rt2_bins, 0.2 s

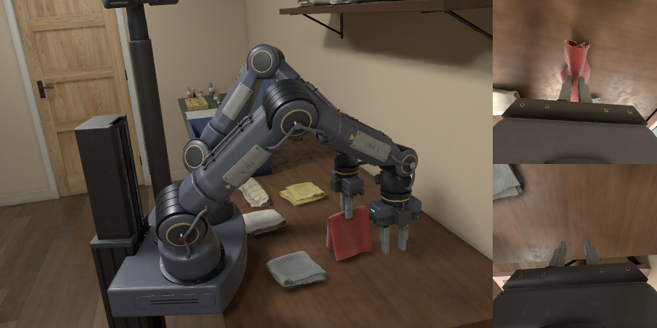R 549 -116 142, 0 0 -100, 97 26 0, 34. L 474 103 129, 0 0 -100, 33 -94 0, 12. Base. Camera 280 -1063 711, -7 94 -33, 100 5 -8

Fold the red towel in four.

0 128 128 128 128 128 128 176 126 137 141 128 129 126 239 128 128 128
